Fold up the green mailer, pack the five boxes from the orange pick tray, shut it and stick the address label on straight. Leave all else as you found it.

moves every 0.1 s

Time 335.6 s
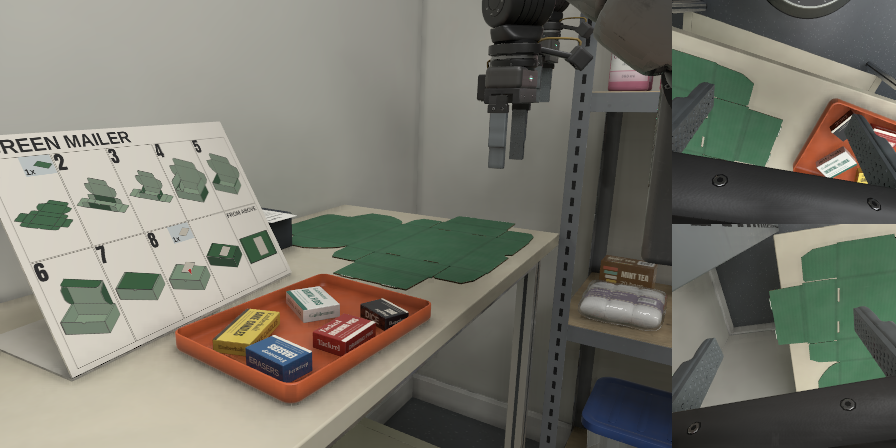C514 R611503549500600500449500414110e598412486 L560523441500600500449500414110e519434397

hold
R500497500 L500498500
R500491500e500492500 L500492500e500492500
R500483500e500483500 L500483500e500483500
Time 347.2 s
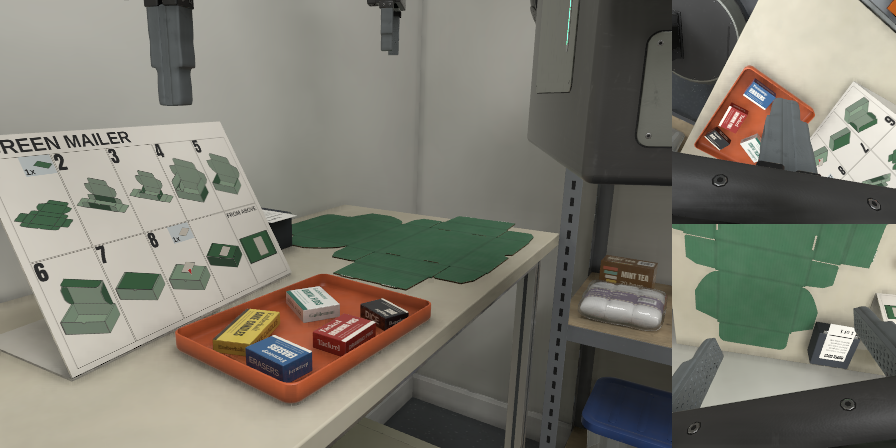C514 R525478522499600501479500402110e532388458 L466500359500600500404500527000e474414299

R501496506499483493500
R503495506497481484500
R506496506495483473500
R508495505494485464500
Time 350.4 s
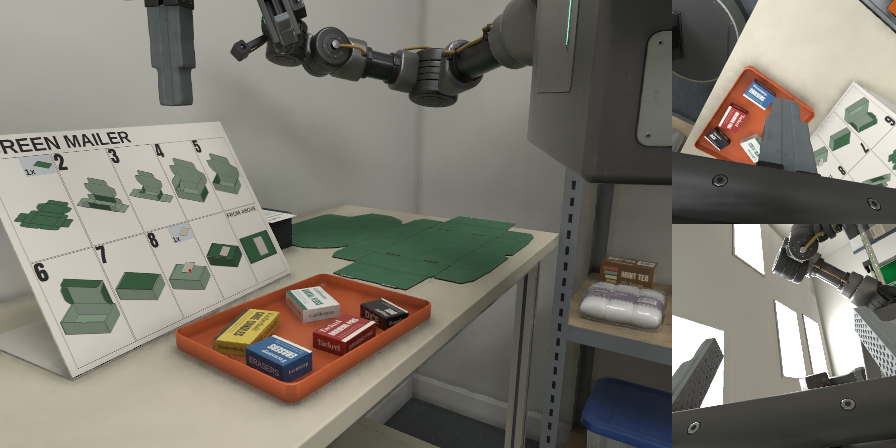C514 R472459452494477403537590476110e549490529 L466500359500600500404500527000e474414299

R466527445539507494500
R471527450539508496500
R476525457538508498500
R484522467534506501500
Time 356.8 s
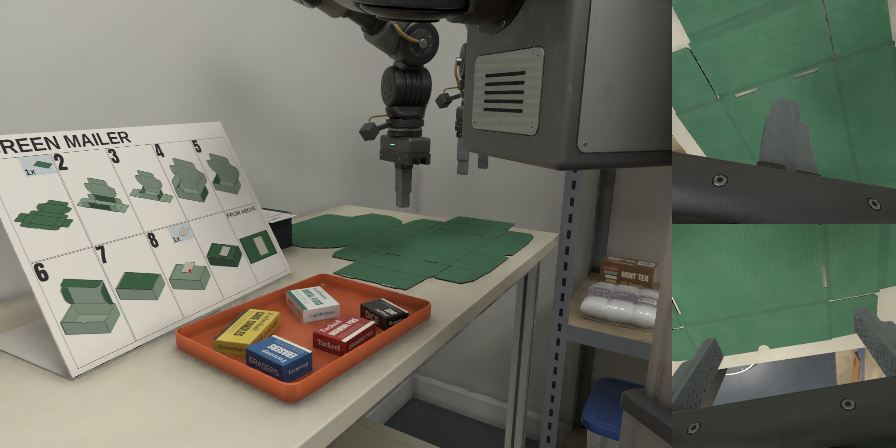C514 R569540526499600499557501582110e620442495 L530552496500600499462501593000e485450465

R491556519501503500500 L509534516501496499500
R492547515501502500500 L505518509501498500500
R495536511501502500500
R497520506501501500500e492523499
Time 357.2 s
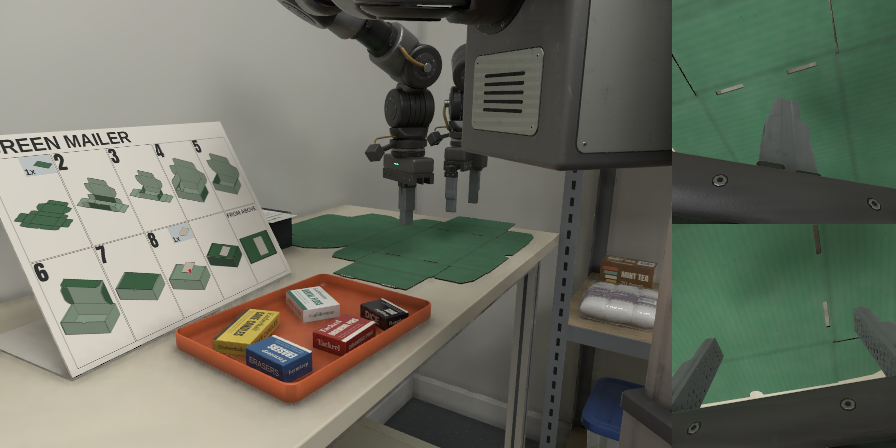C514 R567558531500600499559501581110e611460495 L532559499500600500460500592000e490457468

Re499509501
R500500501
hold
hold
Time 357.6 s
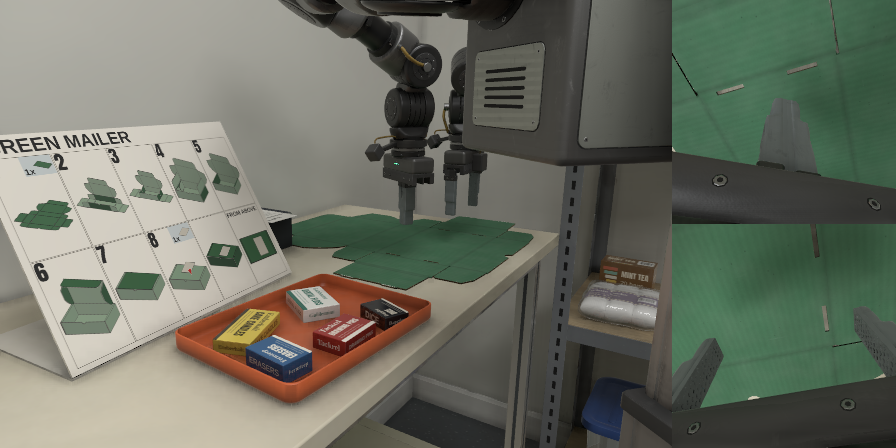C514 R567559532500600500559500581110e610462495 L532559499500600500460500592000e490457468

R499514501e498516501 L500514502
R499528501500501500500 L499528503
R499533501 L499533502
R499525502 L499526502
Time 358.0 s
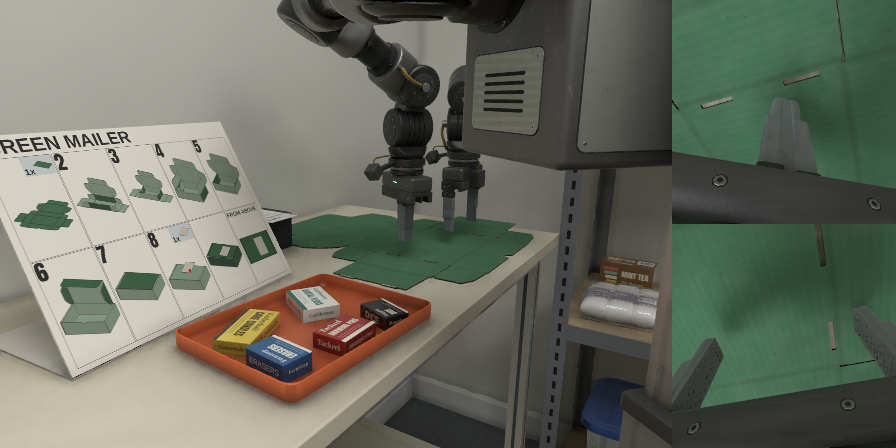C514 R566570533500600499560501580110e608471495 L531570500500600500460500592000e491464469

R500519500 L500520499
R500513499 L501513499
R500509499e499512499 L501509500
R500507500e500511498 L500507500
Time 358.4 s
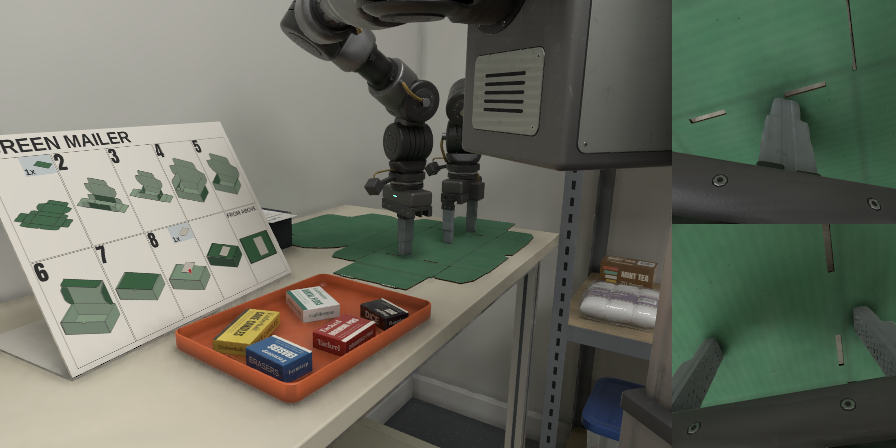C514 R566575532500600500560500580110e607476494 L532575500500600500460500592000e493469469

hold
R501504500 L499503500500501500500
R502504496500503500500 L498503500500504500500
R505504492500507500500 L496503500500507500500
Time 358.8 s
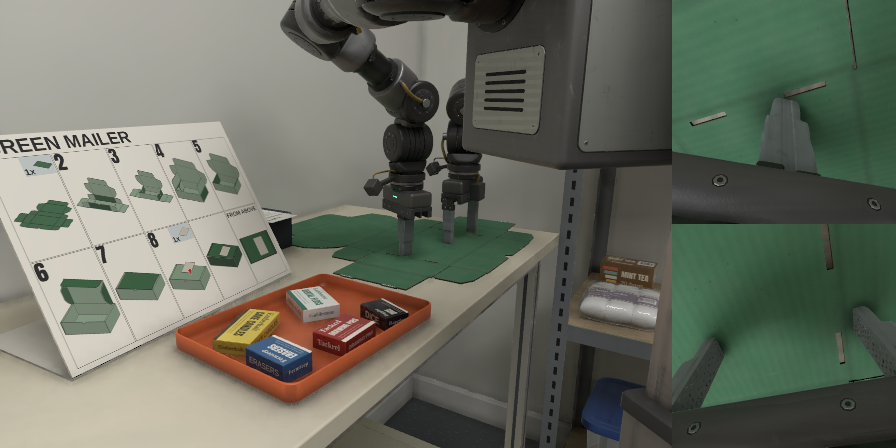C514 R567575532499600501562500578109e607477494 L532575500500600500463500593000e493469469

R507504487500510500500 L494503500500510500500
R508504483499512499500 L493503501500512500500
R508504481499513499500 L492503502500513500500
R508504480500515499500 L492503502500515500500
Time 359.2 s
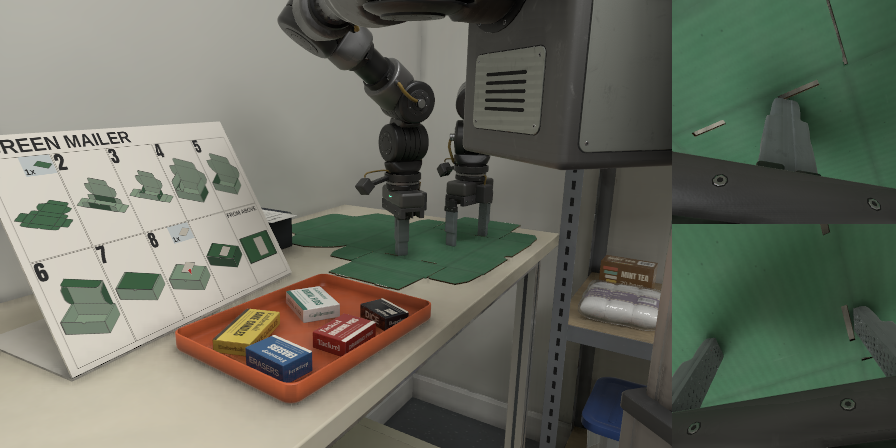C514 R570575525500600500575500566110e615476497 L530575500501600500480500598000e492468469

R509504478500516500500 L493503503500516501500
R509504477500516500500 L494503504500516501500e499503501
R508504478499516500500 L495503504500516500500
R507504477499516499500e514502502 L495503504500517500500
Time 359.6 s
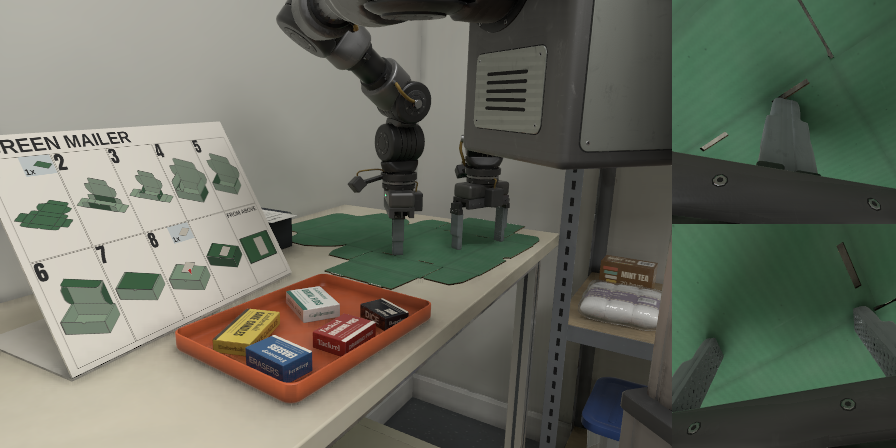C514 R573575516500600501588500547110e623477499 L528575501501600500503500600000e491468469

R505504478499516500500e512501502 L496503505500517500500
R506504477499515500500e510505502 L498503506501516500500e501502500
R504504480499514499500 L499503505501514500500e498506500
R503504481498513500500 L500503504500512500500e501504501
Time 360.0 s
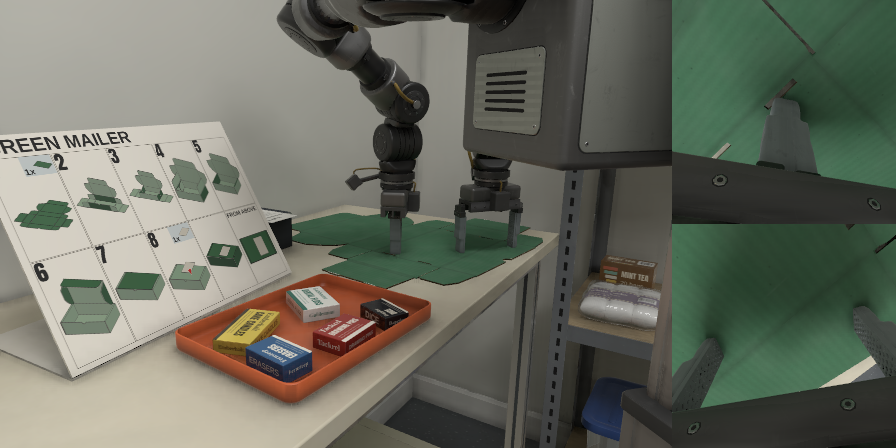C514 R575575508500600501596500527110e628478499 L527575503500600500525500597000e491468469

R503504484499511500500 L501503505500511500500e504502501
R502504487499509500500 L501503504500509500500
R501504493499505500500 L501503503500505500500
R501502498 L501501503
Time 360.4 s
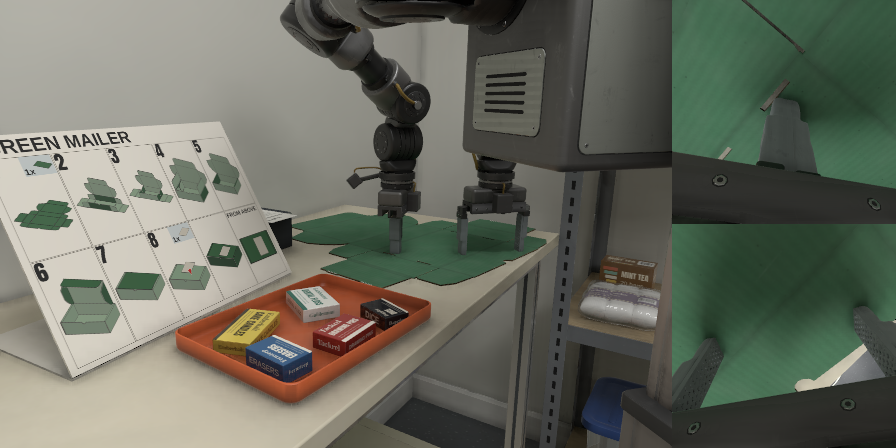C514 R575575503500600501599500517110e629479500 L527575504500600499535501594000e493468469

R501496499 L501495502
R499489501 L501487499
R497485505 L503482487501496500500
R494485509 L506481473500492500500
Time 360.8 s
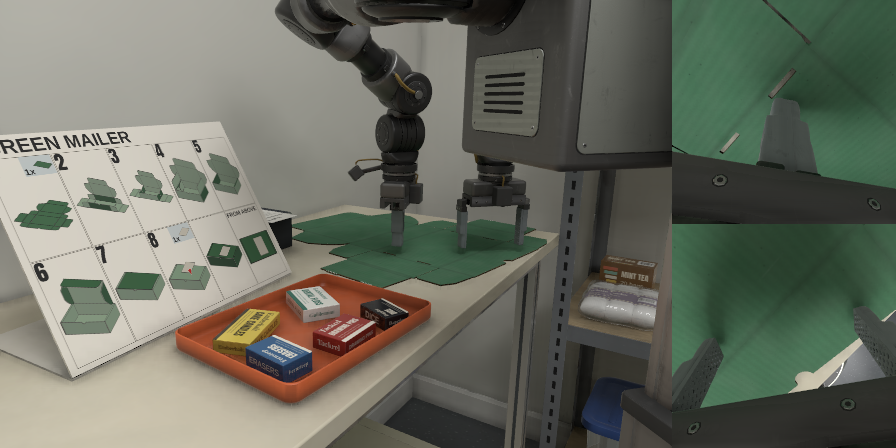C514 R575571504500600500599500517110e630477500 L529570500500600500531500595000e491464469

R492485514 L511480460500488500500
R490484517e488482499 L517479453500485499500e488486495
R489482519e485477498 L527484450500483499500e499490499
R490482518e486479499 L535489453499483500500
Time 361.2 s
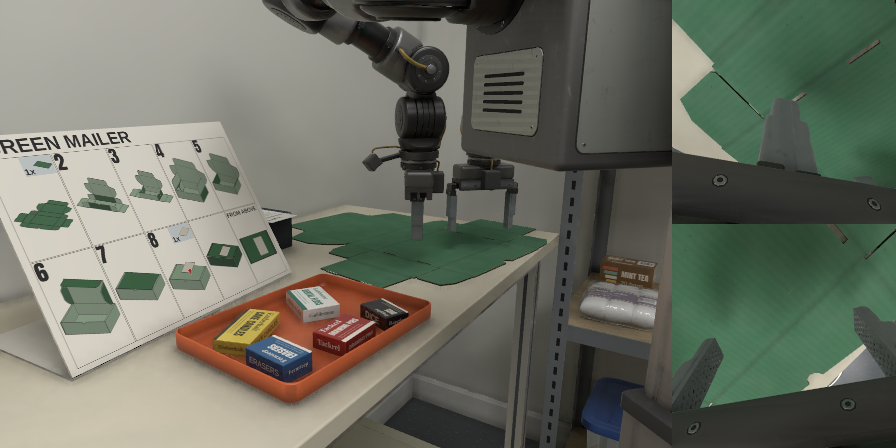C514 R571564512500600500599500517110e625470500 L537562481501600501510499600000e486459467

R492484516e489486498 L543494453499482500500
R495489513 L544496457499483500500
R497494507 L538497463499485500500
L529498471499488500500
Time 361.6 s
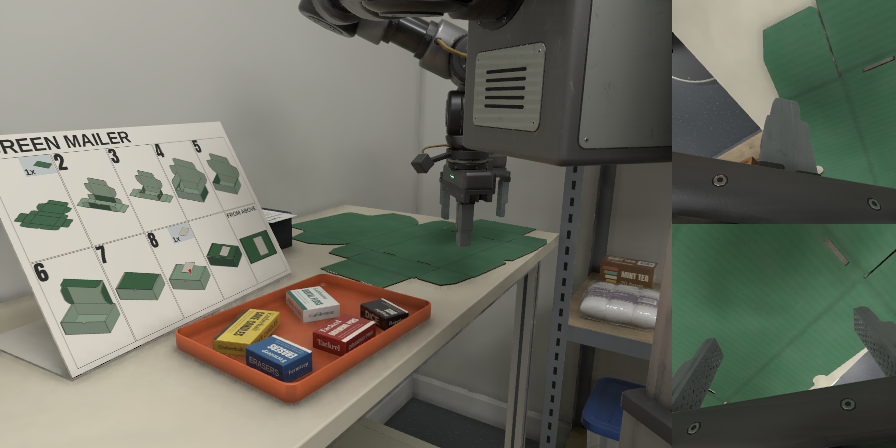C514 R569560516500600500599500517110e622466499 L553560464500600500487500599000e499461471

R499500500 L516499483
L505500494500498500500
hold
hold
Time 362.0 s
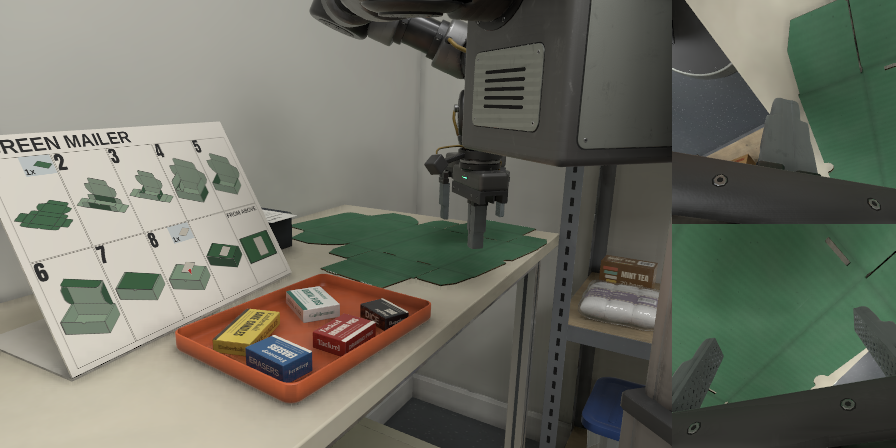C514 R568560516500600500599500517110e622466499 L556560461500600500483500599000e504461471

R503502508501498500460 L494502505500499500500
R506504516503495500460 L486504509500498500500
R508507524504492501460 L478507513500496500500
R509509529505490501460 L473509516500495500500
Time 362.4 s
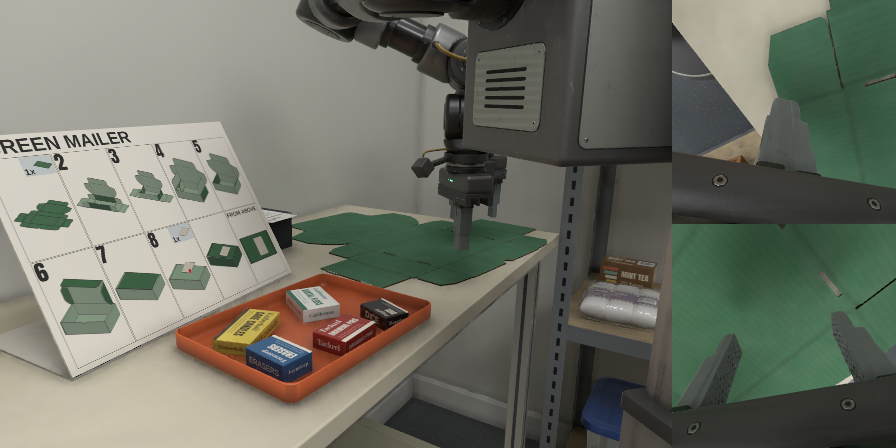C514 R571562523499600504597500525069e622466499 L549562466500600500479500598000e498463470

R511510532506489500460 L471509518500495500500
R511509533506489500460 L471509518500495500500
R511508532506489501460 L472509518500495500500
R510508530506489501467 L472509517500495500500e479501493
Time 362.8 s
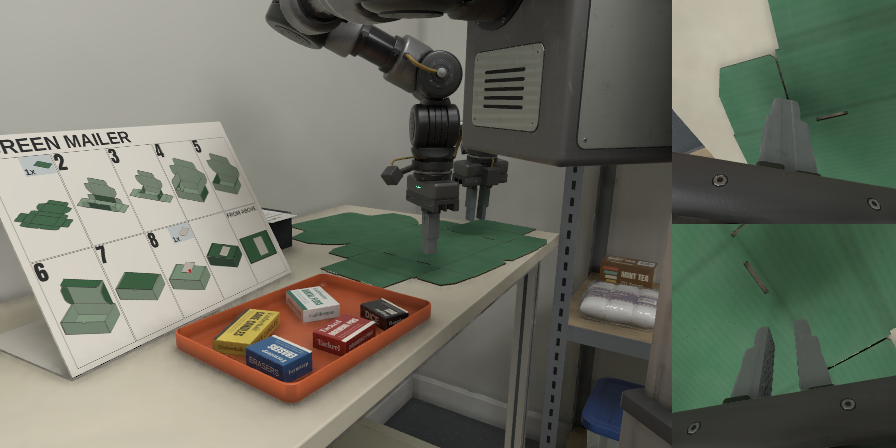C514 R576566537497599512591498541012e624468499 L537566473500600500472500596000e487465468

R509507526505491500500 L475507515500495500500e481502493
R507507521504493500500 L482506512e487503495
R504511512 L490511506500498500500e493508498
R501515504502499500500 L497516502
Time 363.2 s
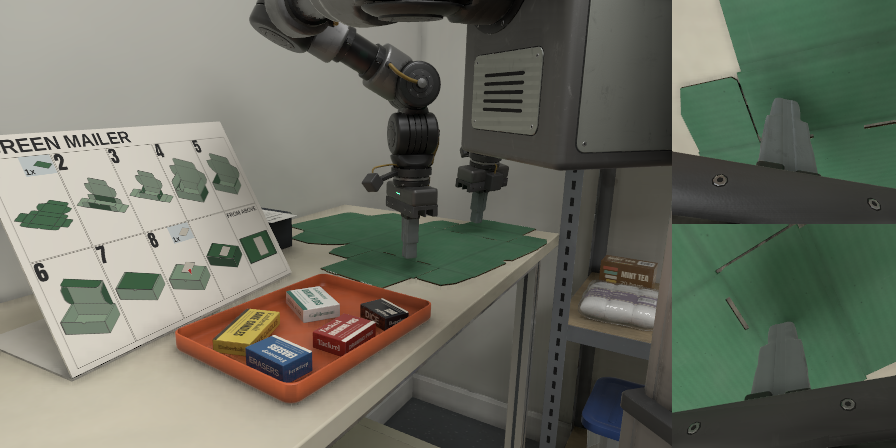C514 R578569544496599516588496548000e624471499 L531569478500600500468500595000e481466466

R501517499 L500517499
R500513500 L501513500
R500510500 L500510500
R500507499 L500507499
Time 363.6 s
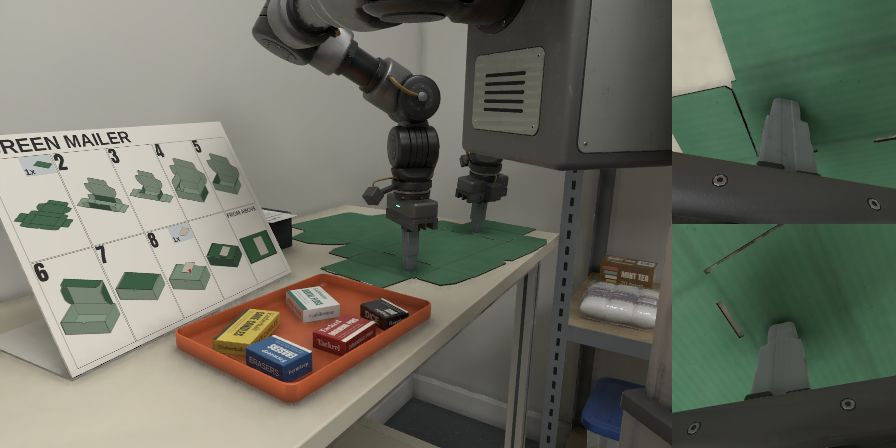C514 R578574544496598517588495548000e623475499 L531575478500600500468500595000e482471466

R500506499 L500506499
L499506499
R503506495499503500500 L496506499499503500500
R506506491499505501500 L493506500499506500500
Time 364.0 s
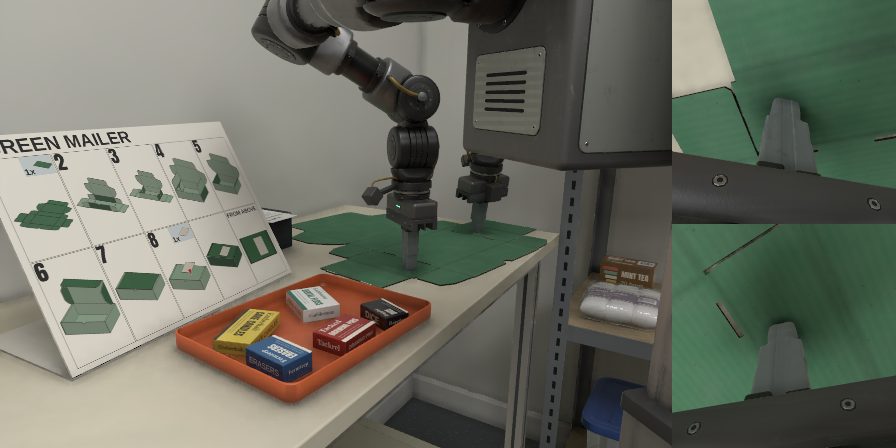C514 R579574543496598518589495545000e623475499 L531575478500600500470500596000e482471466

R509506485498507501500 L489506501499508500500
R511506482498509501500 L486506502500509500500
R512506480498511501500 L485506503500510500500
R513506478498511501500 L484506504500511501500
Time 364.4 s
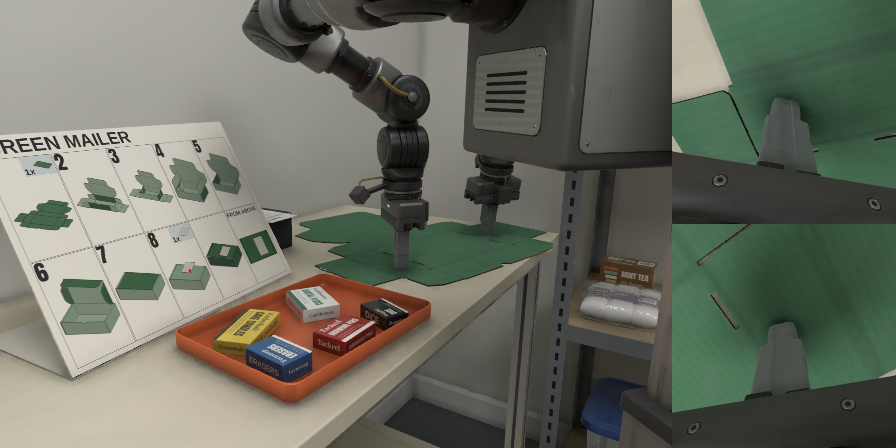C514 R582574538496598518594498535000e631475500 L527575478501600500481500598000e478470465

R513506477498512501500 L483506505500513501500
R513506476498513501500 L484506506500513501500e495497498
R512506475498513502500e518502501 L484506506500513501500e495496498
R512506474498513502500 L485506507500513500500e495498499
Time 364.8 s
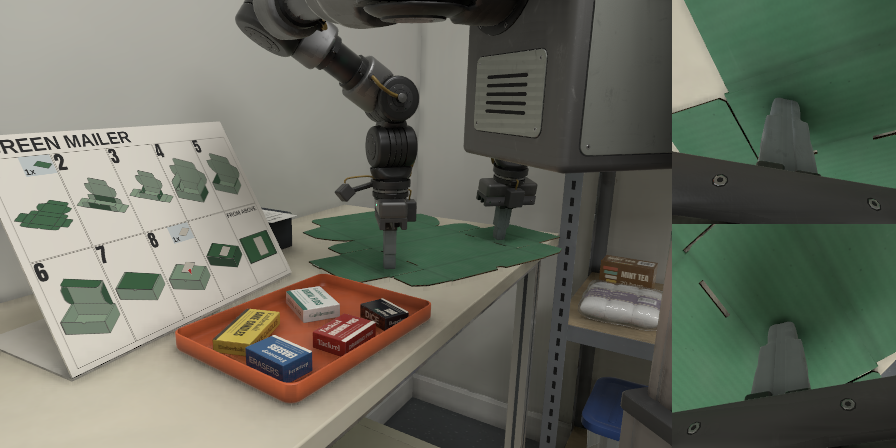C514 R587574528496598518598501518000e639475501 L522575480500600500500500600000e476468464

R511506474498512502500 L486506508500512500500e494501498
R510506475498512501500 L487506509500512500500e493506497
R509506477498511501500 L489506509500511500500e492510496
R507506479498510501500 L490506508500510500500e494508497
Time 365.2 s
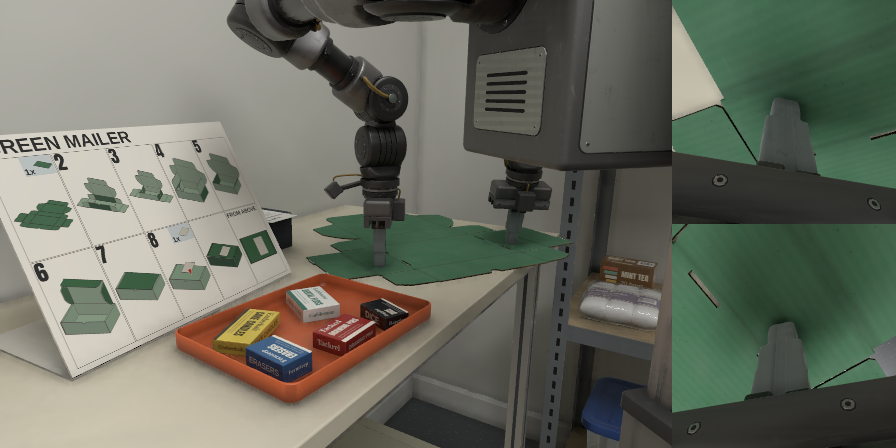C514 R591574518496598518600504499000e645476501 L517575483501600499518501598000e473468462

R506506481498509501500 L492506507501509501500
R505506484498507501500 L494506506501507501500
R503506490 L496506505500504500500
L497506503
